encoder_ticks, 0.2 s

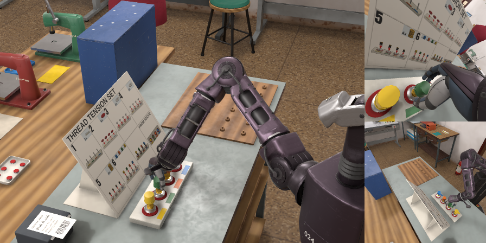R joints 10 122 -43 124 68 -69 131, 267 -514 81, 0 0 -100, -14 -99 0, 46, tips 12 10 104, 20 68 105, 5 68 105, -8 34 55, -18 32 49. Torso joints 606. Base. Camera 860 538 1127, -45 -69 -57, -83 56 -2
2163,3435,1563,3458,2817,1260,3541,46,12,10,104,20,68,105,5,68,105,-8,34,55,-18,32,49,606,0,0,2048

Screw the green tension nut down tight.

2221,3480,1462,3497,2709,1407,3427,46,13,10,104,20,68,105,5,68,105,-8,34,55,-17,32,49,606,0,0,2048
